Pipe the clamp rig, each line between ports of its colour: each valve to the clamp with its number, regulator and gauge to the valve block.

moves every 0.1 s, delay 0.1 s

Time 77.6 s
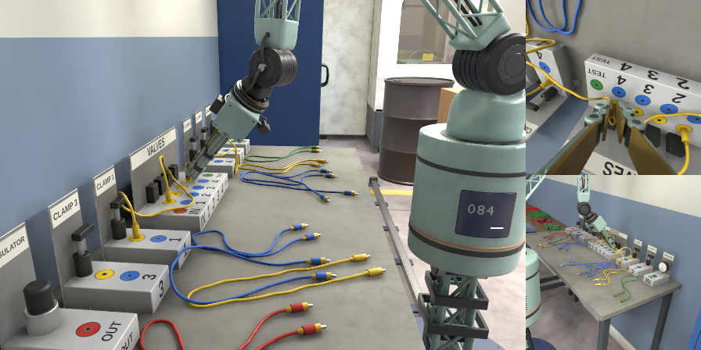C518 R456581512442577527488525404012e527400492

hold
hold
R500505500499500499500
R500505500499500499514
R500504500499500499510
hold
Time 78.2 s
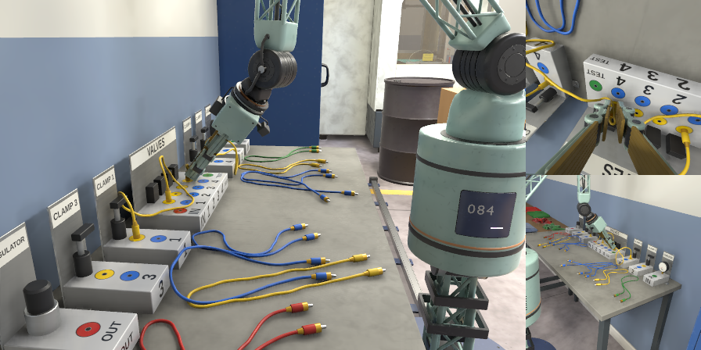C518 R456582512442577527488524404012e527401492

hold
R500501501500500499509
R501500500
R501499500
hold
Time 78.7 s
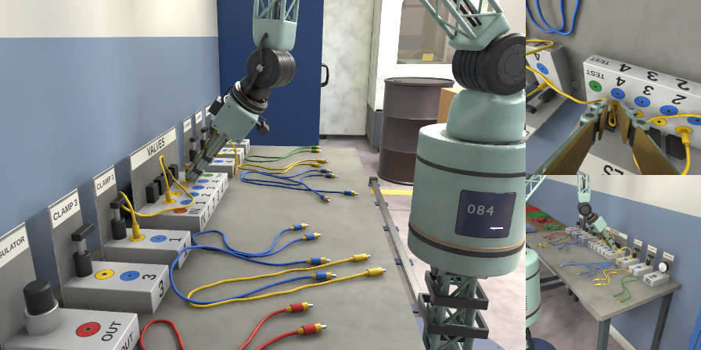C518 R456582512443578526488524404028e527400493

hold
hold
R508491497
R517479494
R529466491499501497500
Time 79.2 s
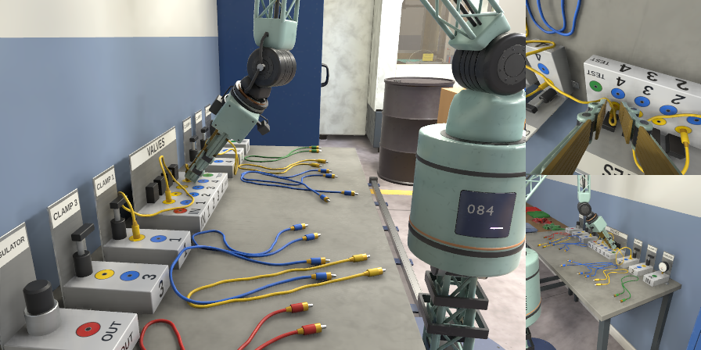C518 R457581512443578526488524404031e528399493

R534463492498502494500
R532469495497503491500
R526478497496503489500
R520485497496503489500
R519487498496503490500
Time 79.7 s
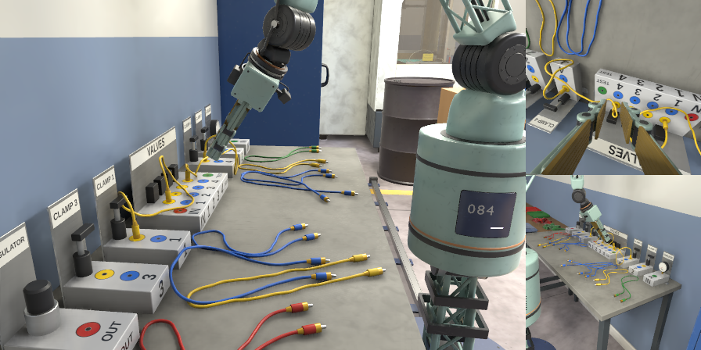C518 R472565509451584525488522403031e550382494

R519490499496503491500
R517494500496503491500
R516495501497502492500
R515496503497502493500
R515498506497502493500
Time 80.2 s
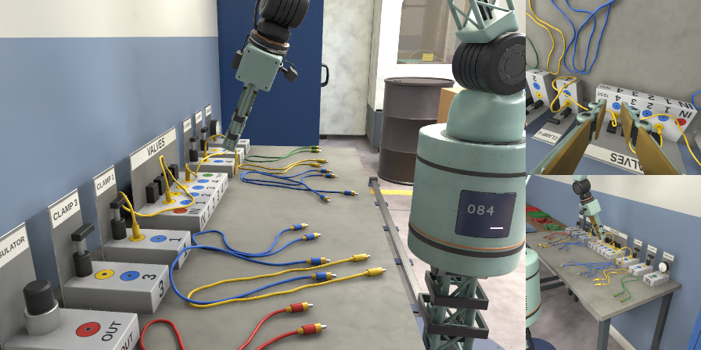C518 R482560508465591521486517403031e560375497

R516498508497502492500
R516499509497502492500
R514499511497502492500
R513499512497502492500
R514500515496503491500
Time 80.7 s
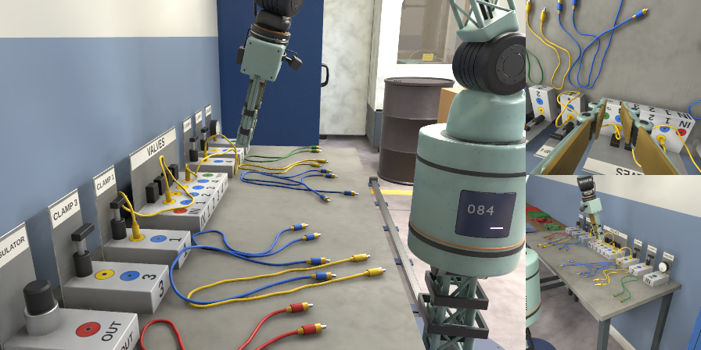C518 R490558512477596517485514402031e564373503

R516501517496503490500
R516502521495504488500
R520502527494504485500
R524502534493505482521
R524503537493505481500
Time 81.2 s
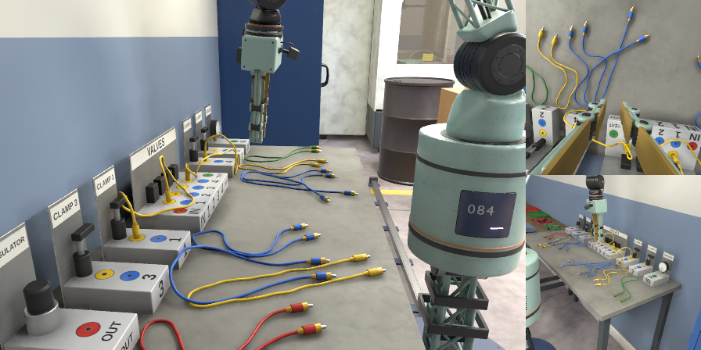C518 R498559522496599510481509402031e563373512

R523503537493505481500
R522504536493505481500
R522505537493505480500
R521508538493505480500
R521509539494505480500
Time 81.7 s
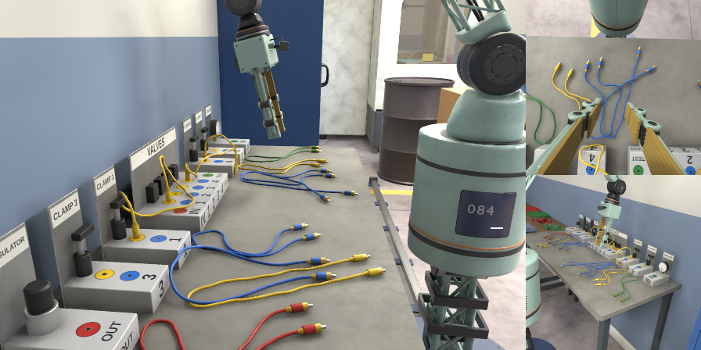C518 R510560540527596494475502403052e552381530

R523510540494505480500
R523511540494505480500
R524514539494505480500
R523516537494504480500
R523521535494504480500
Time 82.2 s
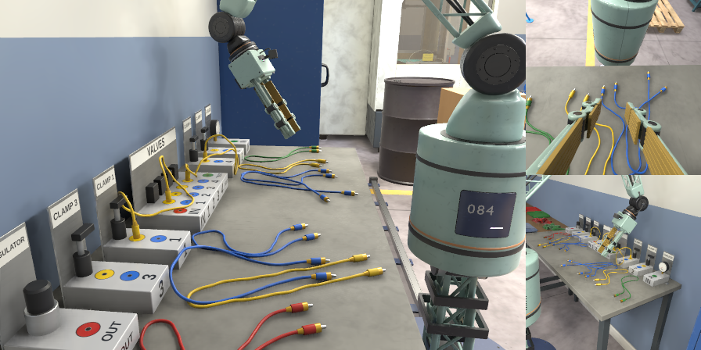C518 R521565560555581478465498406052e536398553

R524525533495504481500
R524528528495503482500
R522528521495502484500
R518526513497502487500
R515521506498501491500
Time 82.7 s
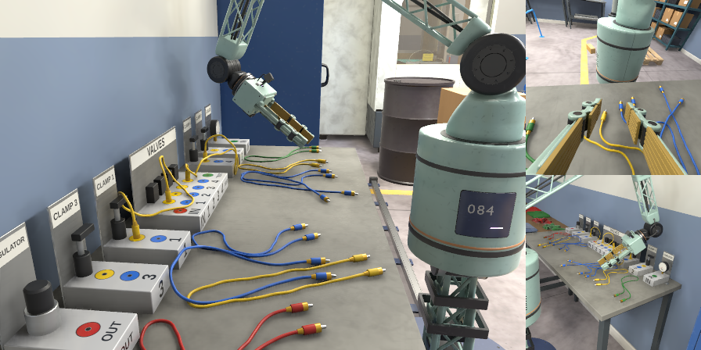C518 R533578574573557463457497410052e522425576

R510514501500500495500
R506509500
R503504500
hold
hold
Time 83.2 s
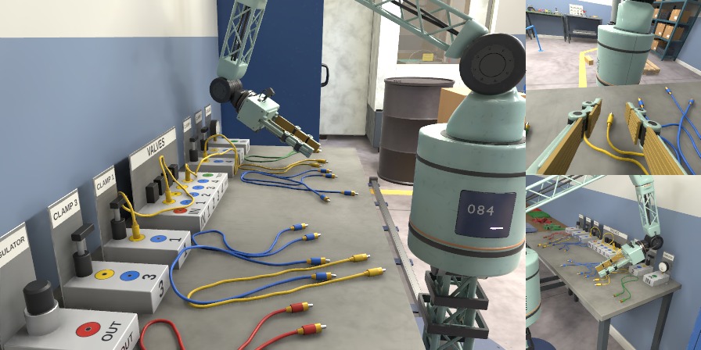C518 R537585575578550461455500410052e517436581

R500502500500500500473
R501509501500504500500
R503517502500507500500
R503519503500507500500
R502518501500505500500
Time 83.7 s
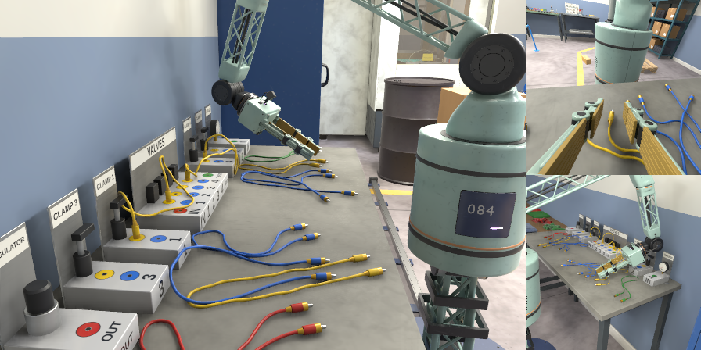C518 R538588576576550458452500413037e517438584

R501513500
R501508500
R500503500
hold
hold
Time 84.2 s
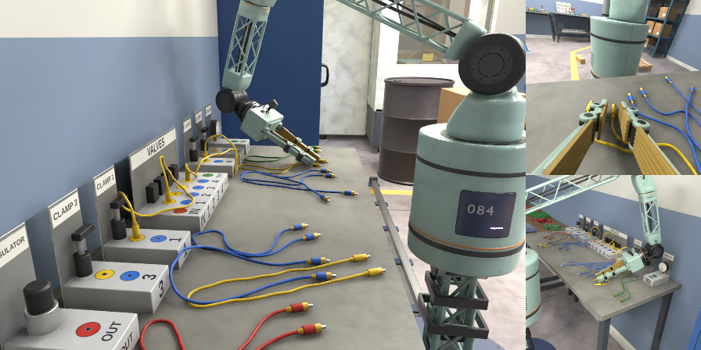C518 R539594576574549454448500415025e516443588

R500500500500501500475
hold
R500500501500500500500
hold
R500500500
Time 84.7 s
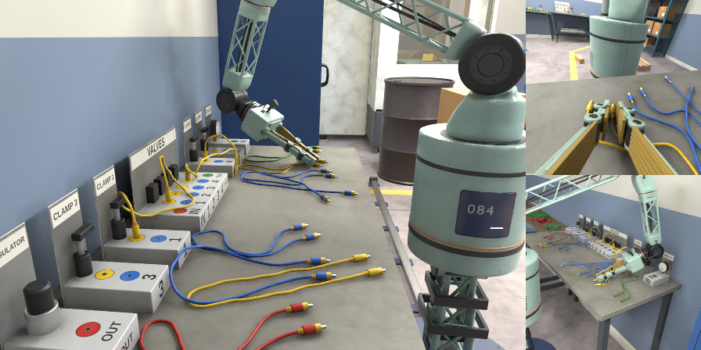C518 R539594576574549454447500415012e517443589

hold
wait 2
R498489498501500503500
R496478494503500506500
R491469488505500510500
R485468483507499513500
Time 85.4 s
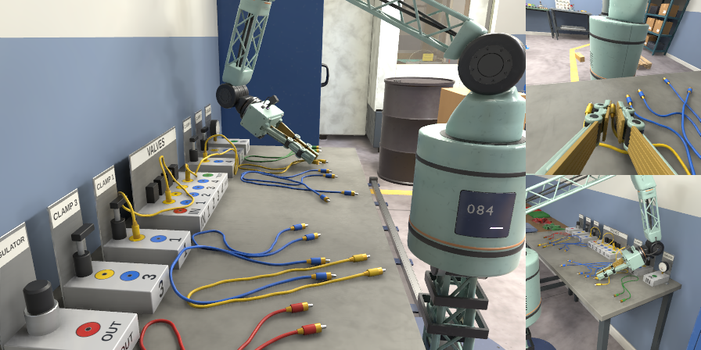C518 R538590575572553455447499415012e519437586

R482470478507498515500
R481473473507498517500
R479476471507498518500
R478477470507497518500
R478479469506497518500
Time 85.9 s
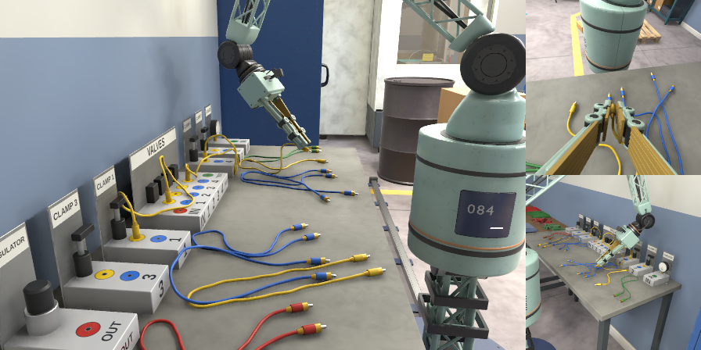C518 R529575563556576467452497413012e532407565

R479481467506497518500
R479483466505497519500
R479485466505497519500
R477486466504497519500
R476487464504497519500
